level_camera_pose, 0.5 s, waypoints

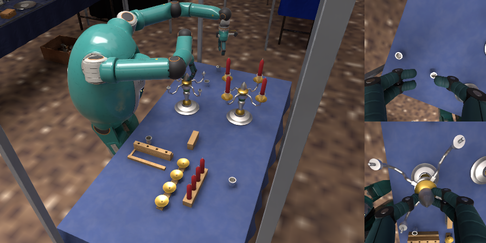R 7 910 1400, 2 100 1, 93 -1 -36, 21, tips 0 -19 144, 12 20 146, -12 18 146. L 226 916 1669, 0 100 -1, 1 -1 -100, 30, tips 0 24 129, 12 -23 130, -12 -23 130. Base. Camera 1883, -1 66 75, 100 2 0
R502728600502600501593499464021t500500500i500500500m500500500 L556729667500600499501499400030t500500500i500500500m500500500 B500500500

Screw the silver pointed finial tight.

R502728601502600501511501401006t500528486i500476490m500477490 L556729667500600500501500400030
